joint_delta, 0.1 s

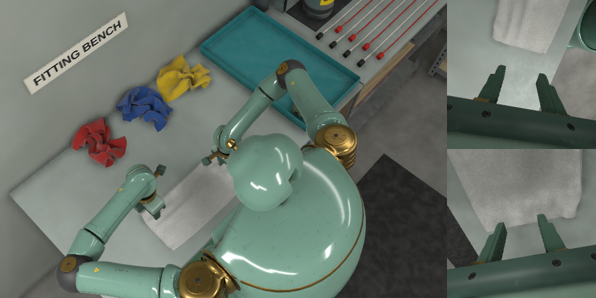R joints 83 34 -126 102 83 -60 6, 396 -157 815, 0 -1 -100, 100 0 0, 48. L joints 84 39 -95 116 108 -102 20, 412 174 972, 1 0 -100, -100 0 -1, 48. Torso joints 395. Base. Camera -127 427 2330, 34 -36 -87, -73 -69 1

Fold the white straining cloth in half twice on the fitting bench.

R460485504457470528488500 B500500500
